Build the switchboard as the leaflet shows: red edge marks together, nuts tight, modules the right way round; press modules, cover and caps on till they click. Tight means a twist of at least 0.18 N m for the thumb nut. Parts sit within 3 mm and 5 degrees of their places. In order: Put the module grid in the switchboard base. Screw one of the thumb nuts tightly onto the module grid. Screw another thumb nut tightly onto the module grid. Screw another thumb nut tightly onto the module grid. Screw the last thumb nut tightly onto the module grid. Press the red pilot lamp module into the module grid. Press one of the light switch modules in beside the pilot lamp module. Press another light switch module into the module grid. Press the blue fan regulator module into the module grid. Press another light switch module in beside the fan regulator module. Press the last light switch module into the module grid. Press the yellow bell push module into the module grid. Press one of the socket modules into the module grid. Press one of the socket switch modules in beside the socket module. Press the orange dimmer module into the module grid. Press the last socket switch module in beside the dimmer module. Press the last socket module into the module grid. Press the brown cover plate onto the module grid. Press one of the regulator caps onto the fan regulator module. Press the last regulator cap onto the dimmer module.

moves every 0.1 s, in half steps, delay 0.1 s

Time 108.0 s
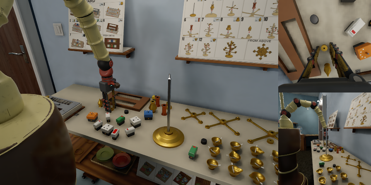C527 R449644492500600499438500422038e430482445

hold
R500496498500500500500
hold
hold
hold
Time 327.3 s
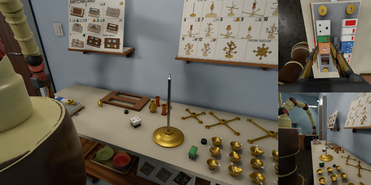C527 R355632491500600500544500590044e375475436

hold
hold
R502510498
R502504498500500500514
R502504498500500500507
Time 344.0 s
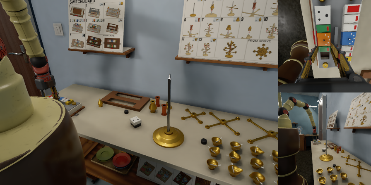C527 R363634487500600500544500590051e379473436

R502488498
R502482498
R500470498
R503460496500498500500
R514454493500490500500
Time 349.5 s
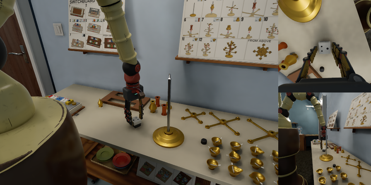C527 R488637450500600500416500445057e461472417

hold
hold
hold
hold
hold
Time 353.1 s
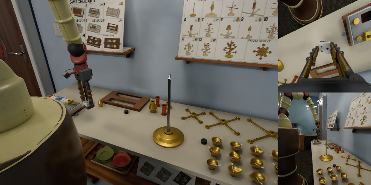C527 R419616469501600500441501581044e412453423

R388498530502572502500
R387496534502574502500
R387494532502574502500
R390494530500574502500
R396500527500568502500
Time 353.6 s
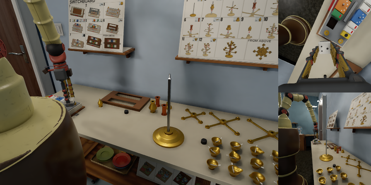C527 R390616477501600500502500600044e394456426

R407506526502562502500
R431512518502546502500
R457516511502532502500
R480516506502516502500
R495512503502506502500
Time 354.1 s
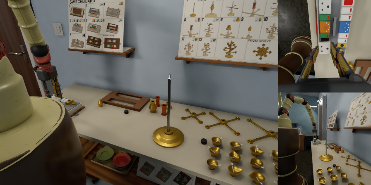C527 R372619482501600499542500591044e385460429

R500504500
hold
hold
hold
hold
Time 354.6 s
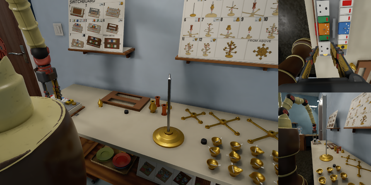C527 R370621483500600500544500590044e385462429

hold
R505496497
R507496497
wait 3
R500500498
R500506498
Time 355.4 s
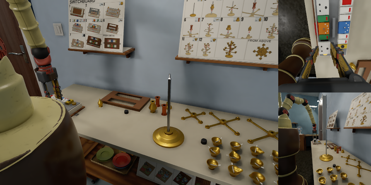C527 R371621483500600500545500590044e385462430

R503514496
R503522496
R502526498
R502528498
R502528498
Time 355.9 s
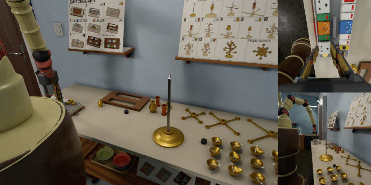C527 R371626483500600500544500590044e385465432

R500526498
R500522498
R498518498
R498512498
R500514498
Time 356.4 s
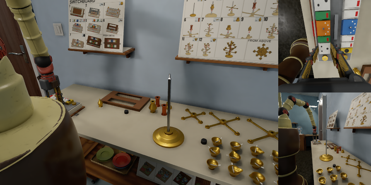C527 R371632483500600500544500590044e384471435

hold
hold
R500508498
R501504496500500500515
R501502496500500500507
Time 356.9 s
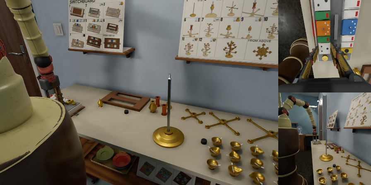C527 R371632483500600500544500590044e384471435

hold
hold
hold
hold
hold
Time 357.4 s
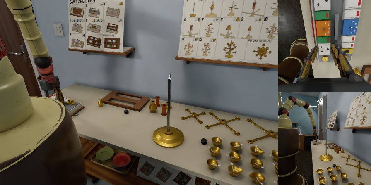C527 R371634483500600500544500590052e384471435

R503490496
R502484498
R502472500
R504464499
R514458501
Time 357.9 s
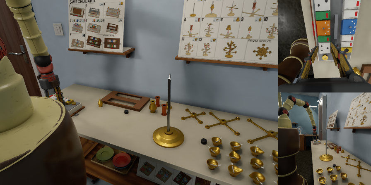C527 R371631483500600500544500590051e384469434

R528460502500500500472
R553466509
R577478512
R597488514
R609494518
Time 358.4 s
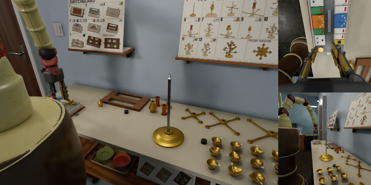C527 R381623485499600500545500590051e391463432

R612496519500502498500
R612498519
R612500519
R615502518
R615502518
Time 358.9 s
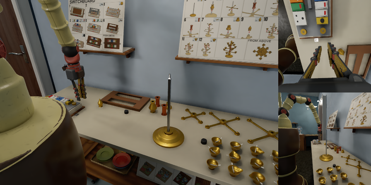C527 R409623491499600500545501589023e408464434

R615500518
R615500518
R615500518
R614500520500502498500
R609500518
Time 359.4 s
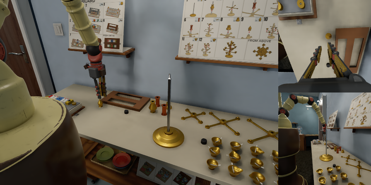C527 R439624496499600500545501589023e426469436

R590508517
R569518512
R540526506
R520526504
R504522501
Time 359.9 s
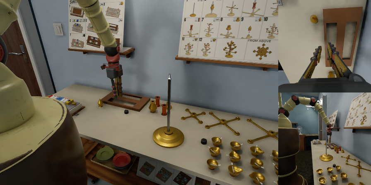C527 R460628501499600499546501589023e438476438

R500514500
hold
hold
hold
hold
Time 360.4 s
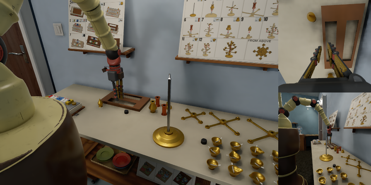C527 R460631501500600500546500589023e438479439

hold
R498496498
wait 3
R500504498
R500512498
R500524498
R500534498
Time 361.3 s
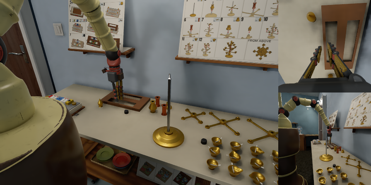C527 R460634501500600500546500589023e438481440

R501536496
R500530498502500500500
R500516498
R499508496
hold
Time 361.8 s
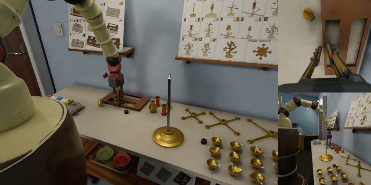C527 R460641501500600500546500589023e439487442

hold
R500496498500500500477
hold
hold
hold
hold
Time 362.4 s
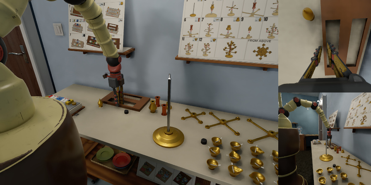C527 R460641501500600500546500589014e439487442

hold
hold
hold
R500496498
R500488498
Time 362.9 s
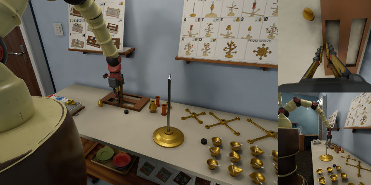C527 R460641501500600500546500589011e439487442

R500478498
R500460500
R500450500
R500452500
R500466498
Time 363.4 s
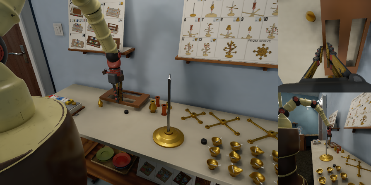C527 R460633501500600500546500589011e438480440

hold
hold
R500496498
hold
hold
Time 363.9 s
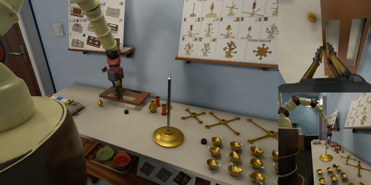C527 R460631501500600500546500589011e438479439

hold
R500488500
R500478500
R496462499
R487452495
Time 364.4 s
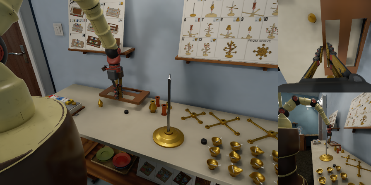C527 R460629501500600500546500589011e438478439

R465450491
R442460486
R417476485
R399488485500498500500
R387496483
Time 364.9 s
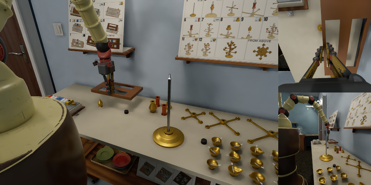C527 R446620499500600500546500589011e431468436

R383494484
R385492482
R388494481
R390494479
R388496481
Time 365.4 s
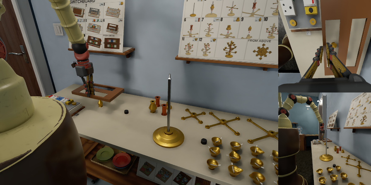C527 R414620494501600500545500589011e410463434

R388496481
R388498481
R388498481
R386498480
R386496480502498502500
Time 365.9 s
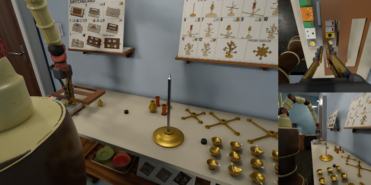C527 R384620489501600500545500589011e393462432

R386496480
R390498481
R397498485
R415502488
R437506491
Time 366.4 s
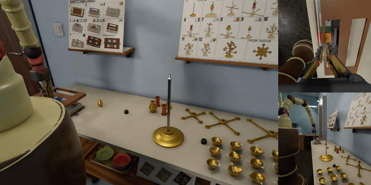C527 R357621485501600500545499589011e377464429

R465508493
R486506497
R498502498
hold
hold
